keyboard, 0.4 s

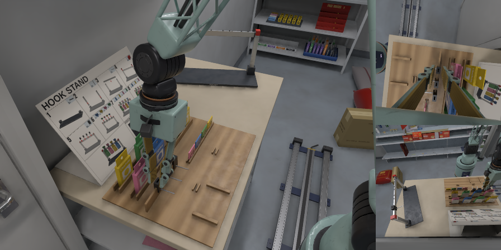R -79 597 481, -6 99 -13, -91 0 42, 25. Base. Camera 1529, 1 64 76, 100 -1 0

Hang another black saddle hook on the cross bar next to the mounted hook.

> f6
